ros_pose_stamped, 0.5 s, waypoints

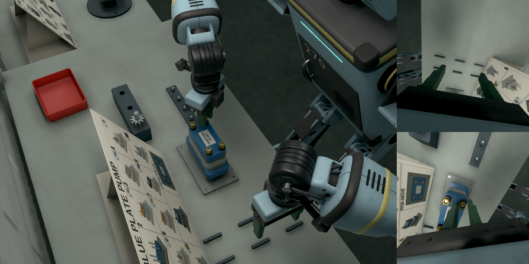R 459 -32 145, 0 0 -100, -85 -52 0, 22. L 473 324 197, 0 0 -100, 100 1 0, 78. Base. Camera 775 598 992, -26 -55 -79, -90 44 -1
right_pose: {position: {x: 0.4592, y: -0.0321, z: 0.1452}, orientation: {x: 0.873, y: -0.487, z: -0.001, w: 0.000}}
right_gripper: {position: 0.0220}
left_pose: {position: {x: 0.4727, y: 0.3244, z: 0.1969}, orientation: {x: -0.703, y: -0.711, z: 0.000, w: 0.003}}
left_gripper: {position: 0.0780}
base: {forward: 0.0000, left: 0.0000, turn_left: 0.000}

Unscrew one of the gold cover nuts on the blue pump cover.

right_pose: {position: {x: 0.4592, y: -0.0320, z: 0.1454}, orientation: {x: 0.917, y: -0.398, z: 0.000, w: -0.001}}
right_gripper: {position: 0.0000}
left_pose: {position: {x: 0.4727, y: 0.3243, z: 0.1969}, orientation: {x: -0.703, y: -0.711, z: 0.000, w: 0.003}}
